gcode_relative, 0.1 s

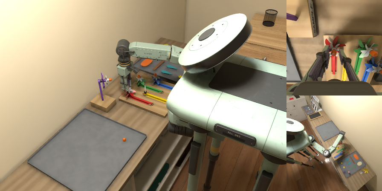R 667 -193 97, 0 0 -100, 2 -100 0, 28. Base. Camera -98 742 1041, 44 -62 -65, -84 -54 -5

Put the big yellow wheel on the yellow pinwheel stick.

G91 G1 X0.0 Y0.0 Z13.0 A0.0 B0.0 C-2.0 S28.3
